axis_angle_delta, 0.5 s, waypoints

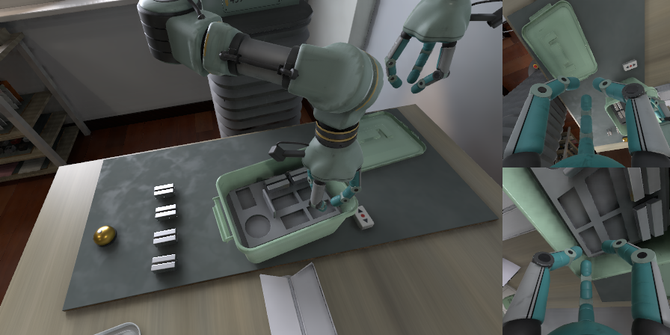R 637 2 137, 13 2 -99, -61 79 -6, 28, tips 0 -16 147, 30 17 146, -14 8 147. L 495 223 261, 0 0 -100, 99 12 0, 23, tips 0 20 146, 17 -10 146, -17 -10 146. Base. Camera 863 -173 554, -64 10 -76, 24 97 -7

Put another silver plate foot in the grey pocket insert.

right position: -0.3 -6.1 4.3; rotation: -0.02 0.47 -0.88 2.9; gripper: 2.7; thumb: 0.0 0.0 0.0; index: -0.1 0.0 0.0; middle: 0.0 0.0 0.0
left position: 0.0 0.0 0.0; rotation: 0.98 -0.20 0.03 0.1; thumb: 0.0 0.0 -0.1; index: 0.0 0.0 0.0; middle: 0.0 0.0 0.0
base: 0.0 0.0 0.0
